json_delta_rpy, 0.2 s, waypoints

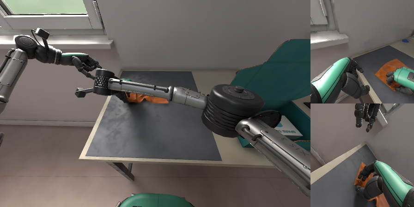R 562 173 17, 13 -18 -97, 97 22 9, 20, tips 15 27 124, 24 62 126, 6 62 125, -10 40 67, -21 39 60. L 626 313 110, -16 -62 -77, -97 25 0, 27, tips 15 -18 124, 15 -76 126, 7 -43 75, -10 -40 67, -22 -38 60. Base. Head 3 34. Camera 191 5 393, 67 5 -74, 6 -100 -1

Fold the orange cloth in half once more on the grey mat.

{"right": {"position": {"x": -0.1, "y": 0.2, "z": -0.4}, "rotation": {"roll": 0.0, "pitch": 0.2, "yaw": 0.0}, "grip": 0.07, "thumb": {"thumb_x": 0.1, "thumb_y": 6.5, "thumb_z": 0.0}, "index": {"index_x": 0.0, "index_y": -9.1, "index_z": 0.1}, "middle": {"middle_x": 0.0, "middle_y": -8.0, "middle_z": 0.0}, "ring": {"ring_x": -0.3, "ring_y": 0.2, "ring_z": -1.7}, "little": {"little_x": -0.3, "little_y": -0.2, "little_z": -0.3}}, "left": {"position": {"x": -0.1, "y": 0.4, "z": 0.5}, "rotation": {"roll": 0.0, "pitch": 0.0, "yaw": -0.1}, "grip": 0.27, "thumb": {"thumb_x": -0.2, "thumb_y": 0.5, "thumb_z": 0.1}, "index": {"index_x": 0.2, "index_y": 0.1, "index_z": -0.1}, "middle": {"middle_x": 0.0, "middle_y": 0.0, "middle_z": 0.1}, "ring": {"ring_x": 0.0, "ring_y": -0.1, "ring_z": 0.3}, "little": {"little_x": 0.2, "little_y": -1.0, "little_z": -0.9}}, "base": {"forward": 0.4, "left": 0.0, "turn_left": 0.0}, "head": {"pan": 0.1, "tilt": 0.0}}
